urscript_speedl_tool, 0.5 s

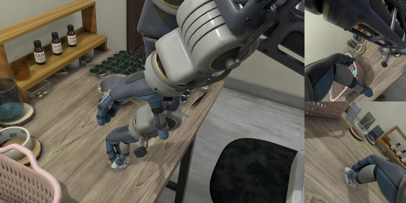R -62 569 520, -5 99 -9, -89 0 45, 0, tips 13 35 104, 18 46 106, 3 45 105, -10 40 102. L -12 308 363, 0 100 0, 89 0 -45, 81, tips 13 10 103, 18 -89 104, 3 -89 105, -11 -90 102. Camera 584, 3 59 81, 100 -5 0

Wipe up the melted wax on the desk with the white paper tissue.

speedl(in_tool([0.018, 0.000, 0.002, 0.00, 0.00, 0.00]), a=5) # right
rq_move(254) # right
set_thumb([0.000, 0.000, 0.000]) # right
set_index([0.000, 0.000, 0.000]) # right
set_middle([0.000, 0.000, 0.000]) # right
set_ring([0.000, 0.000, 0.000]) # right
speedl(in_tool([0.000, 0.000, 0.000, 0.00, 0.00, 0.00]), a=5) # left
rq_move(0) # left
set_thumb([0.000, 0.000, 0.000]) # left
set_index([0.000, 0.000, 0.000]) # left
set_middle([0.000, 0.000, 0.000]) # left
set_ring([0.000, 0.000, 0.000]) # left
